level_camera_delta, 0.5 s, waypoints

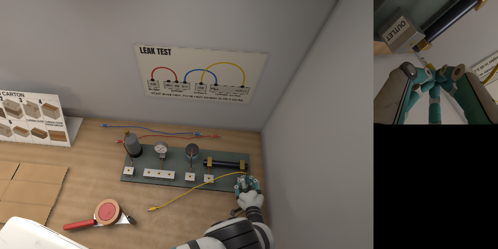R 261 935 296, 5 37 93, 7 -93 36, 9, tips 0 -12 144, 9 -4 143, 9 8 144, -9 9 145, -9 -4 143. Base. Camera 1069, 0 85 53, 100 0 0

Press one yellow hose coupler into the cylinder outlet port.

R501518498495500504491t500503499i496502498m494496496r506494496l503501498 B500500500
